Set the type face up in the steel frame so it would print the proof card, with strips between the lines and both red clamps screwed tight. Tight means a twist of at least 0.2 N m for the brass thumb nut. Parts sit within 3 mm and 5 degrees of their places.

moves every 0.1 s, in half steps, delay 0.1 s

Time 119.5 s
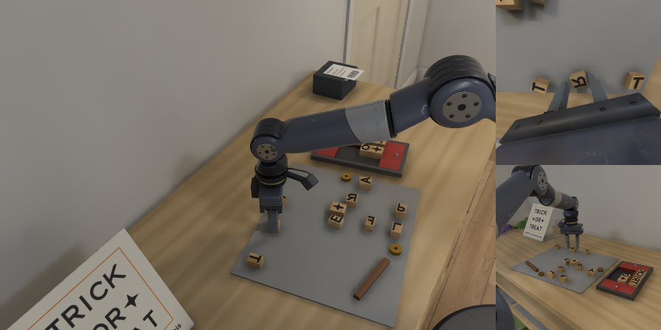C539 R500678419500600500490500401040e578588404

R502504499
hold
R502498499500500500480
hold
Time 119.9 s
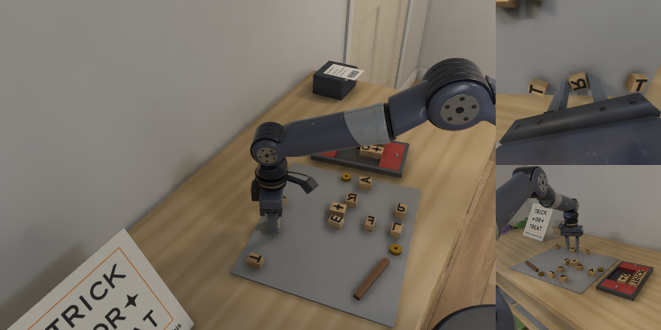C539 R500678419500600500490500401040e578589404

hold
hold
hold
hold
R503476501
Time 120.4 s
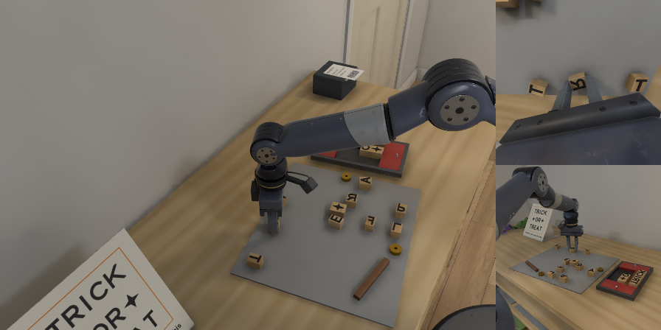C539 R500678419500600500490500401029e578589404

R503456503500502500500
R516448513500520500500
R530454529500542500500
R539472541500560500500
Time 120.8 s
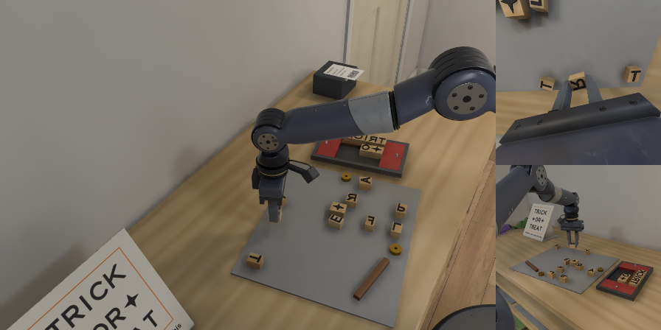C539 R503669422500600500474500403029e581581406

R544490550500572500500
R547498553500576500500
R549498552500576500500
R549498552500576500500
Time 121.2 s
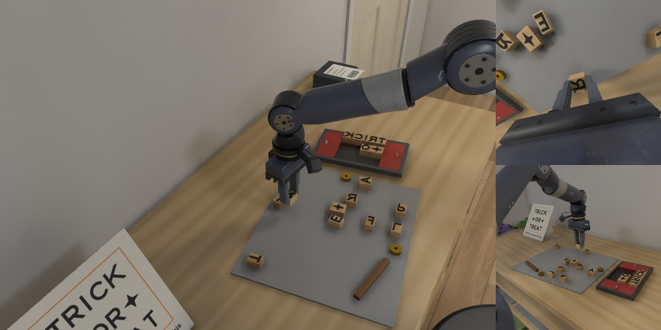C539 R512668432500600500431500428029e585575410

R549496550500574500500
R549498552500576500500
R547498551500574500500
R547498551500574500500
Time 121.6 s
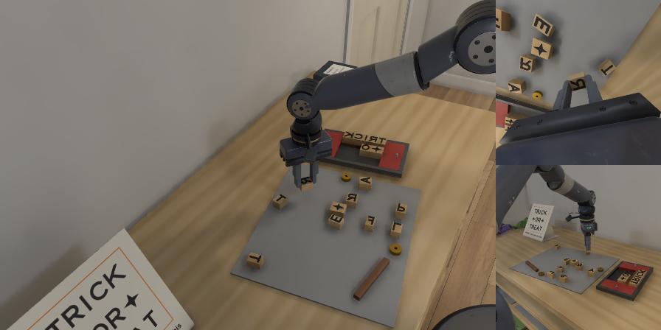C539 R522668444500600500403500477029e591569416

R549498552500576500500
R547496553500578500500
R547496551500576500500
R549498550502576499500
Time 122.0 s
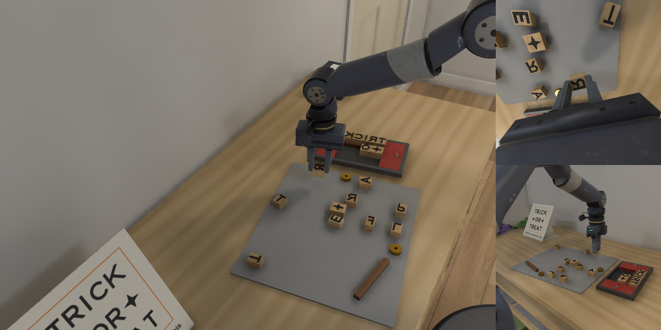C539 R532668455500600500406500535029e596566422

R549496552502576499500
R547496551500574500500
R547498551500576500500
R547500551500576500500
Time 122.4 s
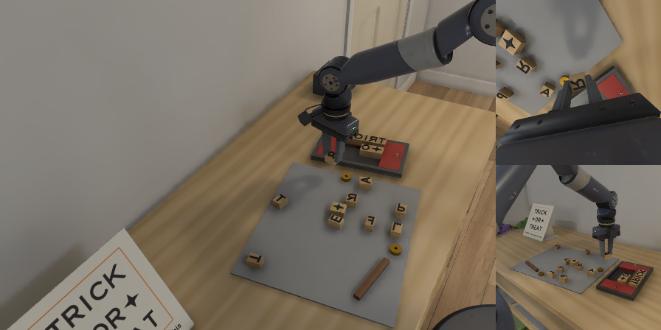C539 R542668467500600500440500580029e601563427

R549500552500576500500
R549498552502576499500
R547498551502576499500
R545500547500572500500
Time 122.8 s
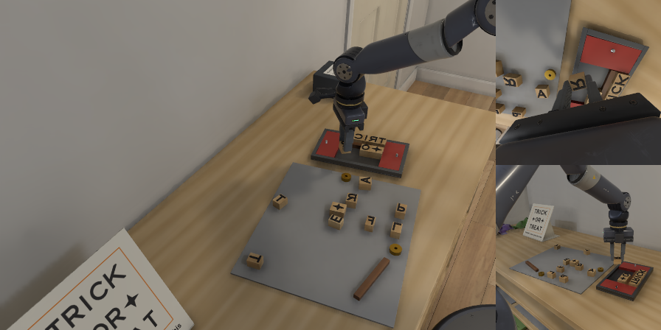C539 R552668478500600500495500600029e606562433

R542504544500566500500
R531512531500548500500
R518516521502530499500
R509510507502512499500
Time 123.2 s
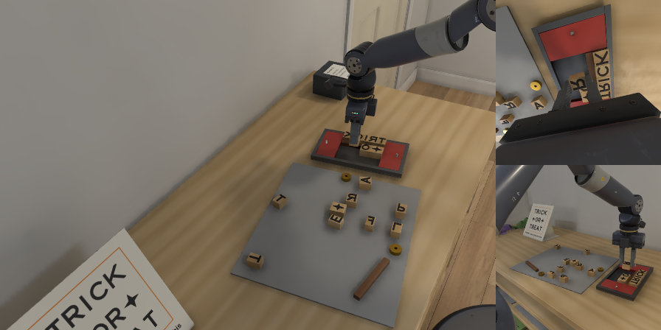C539 R559670487500600500537500593029e610563438

R504504500
hold
hold
hold
R502510499501500502500
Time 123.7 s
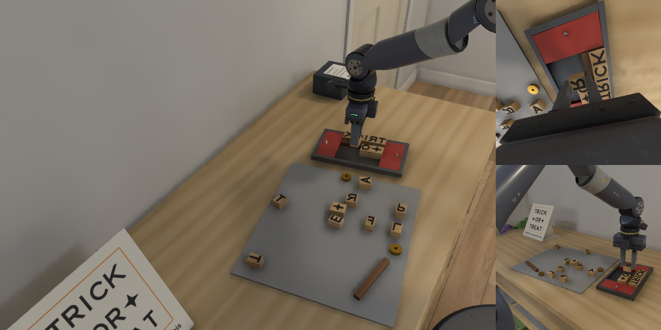C539 R560671487501600500540500592029e610564439

R502520499
R502526499499500503500
R502528499
R504520500
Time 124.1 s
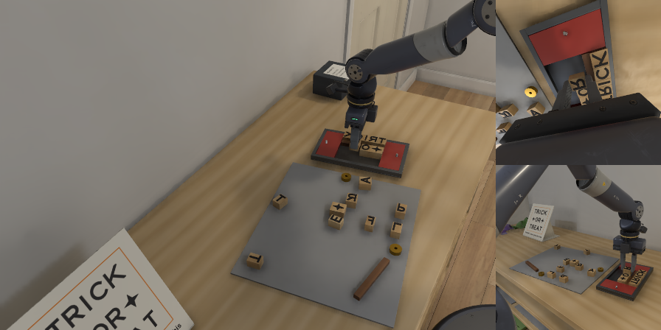C539 R560676487499600500540500592029e609566441

R507510502
R508502504
R508500504
hold
